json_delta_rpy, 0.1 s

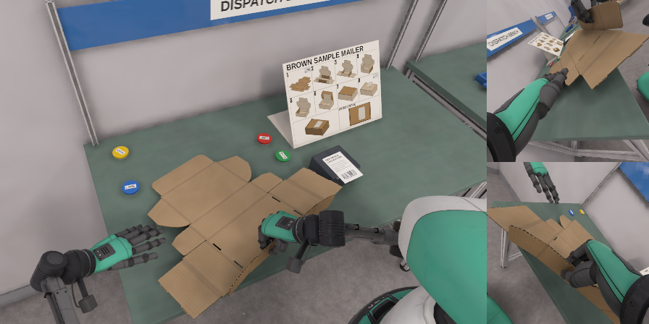R 363 25 1022, 4 2 -100, 94 32 5, 0, tips 16 39 124, 22 52 126, 4 50 124, -12 49 121, -27 48 109. L 524 317 957, 3 -27 -96, -17 95 -27, 28, tips 55 -104 75, 27 -141 100, 4 -153 102, -18 -145 97, -39 -120 89. Base. Camera 53 371 1834, 53 -41 -74, -55 -83 7

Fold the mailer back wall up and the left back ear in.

{"right": {"position": {"x": -1.2, "y": -1.4, "z": 2.0}, "rotation": {"roll": 0.3, "pitch": 0.5, "yaw": 0.7}}}
